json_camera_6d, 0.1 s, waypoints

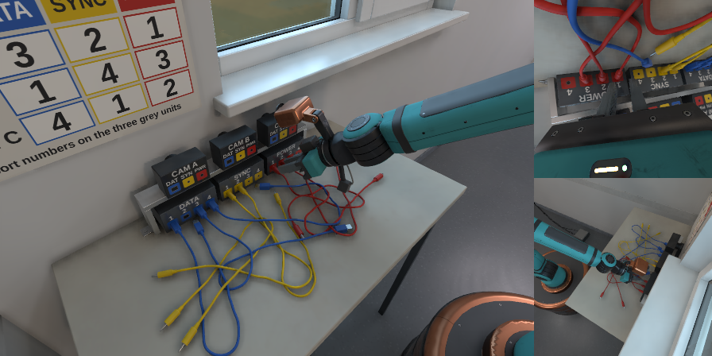R 49 -31 718, -68 20 71, -50 59 -64, 23. Camera 506, -3 -75 -66
{"arm": {"position": [0.049, -0.031, 0.718], "rotation": [0.540, 0.786, 0.302, -0.495, 0.586, -0.641], "gripper": 0.023}}

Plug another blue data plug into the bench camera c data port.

{"arm": {"position": [0.031, -0.019, 0.712], "rotation": [0.630, 0.646, 0.431, -0.174, 0.658, -0.733], "gripper": 0.023}}
